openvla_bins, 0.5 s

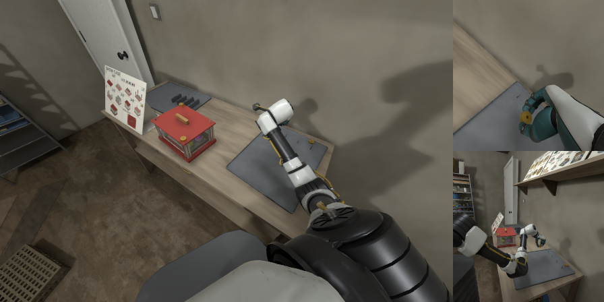R 245 -116 771, 4 58 82, 46 -74 50, 22, tips 15 26 125, 23 62 125, 6 64 125, -10 42 59, -22 41 54. Base. Camera 638, 1 -65 -76

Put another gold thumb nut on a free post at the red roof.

35 108 116 124 82 78 17 128 128 128 128 128 128 128 128 128 128 128 128 128 128 128 128 128 128
